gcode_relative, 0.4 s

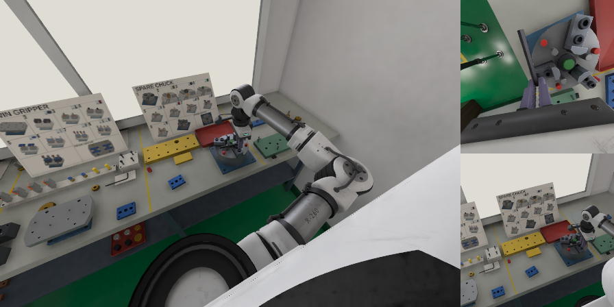R 649 -277 1000, 0 0 -100, 99 -15 0, 7. Base. Head -26 49. Camera 241 -34 1479, 60 -29 -75, -44 -90 0

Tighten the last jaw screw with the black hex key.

G91 G1 X0.0 Y0.0 Z0.4 A0.0 B0.1 C43.0 S0.3
